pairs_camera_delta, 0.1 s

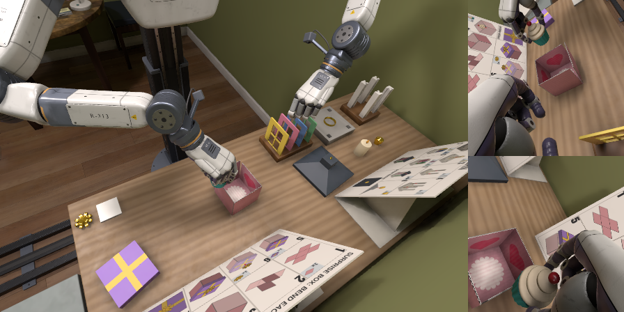R -40 52 607, -5 62 78, 94 30 -17, 30, tips 15 15 124, 15 75 126, 7 45 63, -10 42 56, -22 41 51. L 192 -121 692, -8 59 80, 70 -54 47, 15, tips 17 -25 106, 17 -68 108, 6 -44 74, -10 -40 66, -22 -39 60. Camera 687, 8 -60 -80

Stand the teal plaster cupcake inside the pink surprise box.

R: position x=+31 y=-7 z=+14 rotation rx=+0.0 ry=+0.0 rz=-0.1 grip=-15 thumb thumb_x=+0 thumb_y=+9 thumb_z=-1 index index_x=+1 index_y=-9 index_z=-1 middle middle_x=+0 middle_y=+0 middle_z=+0 ring ring_x=+0 ring_y=+0 ring_z=+0 little little_x=+1 little_y=-1 little_z=+1 | L: position x=+0 y=+0 z=+0 grip=+1 thumb thumb_x=+0 thumb_y=+0 thumb_z=+0 index index_x=+0 index_y=+0 index_z=+0 middle middle_x=+0 middle_y=+0 middle_z=+0 ring ring_x=+0 ring_y=-1 ring_z=+0 little little_x=+1 little_y=+0 little_z=+0
